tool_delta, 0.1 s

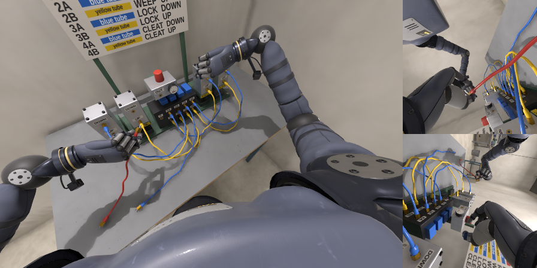R -5 310 469, -71 50 49, -57 0 -82, 12, tips 15 28 124, 15 66 125, 7 44 75, -10 40 66, -21 39 60. L -207 355 219, 34 26 91, -94 0 35, 0, tips 14 -38 123, 21 -59 125, 6 -45 62, -10 -43 56, -22 -42 51. Base. Camera 599, 0 85 53, 100 0 0

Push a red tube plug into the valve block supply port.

R500500500500500500499t501500500i500500500m500500500r500500500l500500500 L501498501501500500500t503491498i497511496m500500500r500500500l500500500 B500500500
